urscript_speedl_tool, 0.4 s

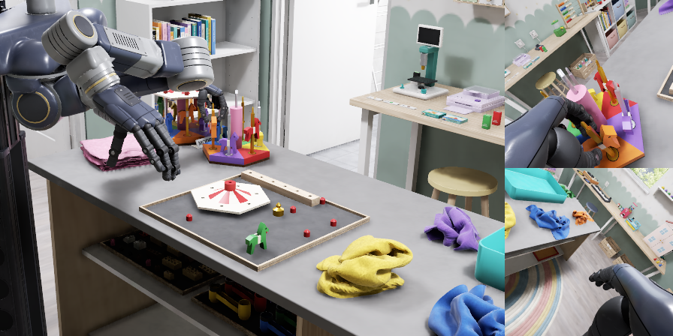R -175 430 1148, 1 100 0, 93 -2 -37, 96, tips 15 -12 123, 21 106 124, 4 106 125, -13 107 122, -28 104 102. L -114 685 2274, 7 98 -19, -97 2 -25, 24, tips 15 -27 125, 24 -66 125, 7 -66 125, -10 -40 66, -21 -39 59. Base. Camera 816, 1 35 94, 100 -2 0

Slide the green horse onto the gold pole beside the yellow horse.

speedl(in_tool([0.000, 0.000, 0.000, 0.00, 0.00, 0.00]), a=5) # right
rq_move(0) # right
set_thumb([0.000, 0.000, 0.000]) # right
set_index([0.000, 0.000, 0.000]) # right
set_middle([0.000, 0.000, 0.000]) # right
set_ring([0.000, 0.000, 0.000]) # right
set_little([0.000, 0.000, 0.000]) # right
speedl(in_tool([0.100, -0.003, -0.176, -0.03, -0.01, 0.10]), a=5) # left
rq_move(183) # left
set_thumb([0.000, 0.000, 0.000]) # left
set_index([0.000, 0.000, 0.000]) # left
set_middle([0.000, 0.000, 0.000]) # left
set_ring([0.000, 0.000, 0.000]) # left
set_little([0.000, 0.000, 0.000]) # left
set_base([0.000, 0.000, 0.000])
